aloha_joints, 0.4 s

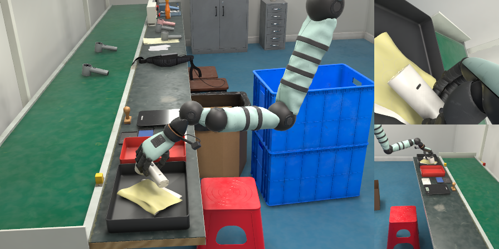R joints -22 16 92 29 -63 -51, 569 133 81, 24 -36 -90, 84 55 0, 33, tips 16 21 124, 22 69 126, 5 68 125, -12 66 122, -33 68 109. Torso joints 267. Base. Camera 479 1341 792, -2 -91 -42, -100 4 -4
[-0.383, 0.284, 1.606, 0.500, -1.100, -0.890, 0.34, 0.016, 0.021, 0.124, 0.022, 0.069, 0.126, 0.005, 0.068, 0.125, -0.012, 0.066, 0.122, -0.033, 0.068, 0.109, 0.267, 0.000, 0.000, 0.000]

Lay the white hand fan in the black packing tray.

[-0.457, 0.420, 1.467, 0.918, -1.031, -1.044, 0.19, 0.018, 0.053, 0.114, 0.020, 0.050, 0.120, 0.005, 0.060, 0.122, -0.012, 0.061, 0.120, -0.035, 0.068, 0.109, 0.267, 0.000, 0.000, 0.000]
